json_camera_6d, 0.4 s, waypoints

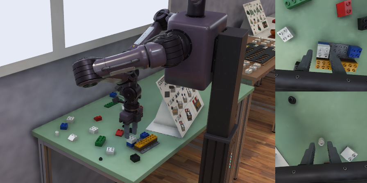R -42 94 1970, -4 92 40, -76 -28 59, 29. L -31 191 1683, -4 91 40, 63 -29 72, 41. Base. Camera 917, 4 -92 -40
{"right": {"position": [-0.042, 0.094, 1.970], "rotation": [-0.653, 0.277, -0.705, -0.756, -0.285, 0.589], "gripper": 0.029}, "left": {"position": [-0.031, 0.191, 1.683], "rotation": [-0.777, -0.279, 0.564, 0.628, -0.292, 0.721], "gripper": 0.041}, "base": [0.000, 0.000, 0.000]}

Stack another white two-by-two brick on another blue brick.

{"right": {"position": [-0.042, 0.094, 1.970], "rotation": [-0.653, 0.278, -0.704, -0.757, -0.285, 0.589], "gripper": 0.029}, "left": {"position": [-0.067, 0.194, 1.657], "rotation": [-0.909, -0.196, 0.367, 0.414, -0.353, 0.839], "gripper": 0.045}, "base": [0.000, 0.000, 0.000]}
